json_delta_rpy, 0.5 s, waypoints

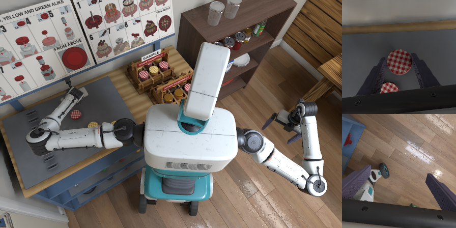R 190 -484 1007, 0 0 -100, -50 -86 0, 128. L 383 612 882, 41 36 -84, 66 -75 0, 57. Base. Camera -311 116 2054, 48 -5 -88, 4 -100 8

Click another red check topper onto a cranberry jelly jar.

{"right": {"position": {"x": 0.2, "y": -0.1, "z": -0.1}}, "left": {"position": {"x": 15.6, "y": -179.5, "z": 32.0}, "rotation": {"roll": -2.2, "pitch": 3.0, "yaw": 1.0}, "grip": 0.37}}
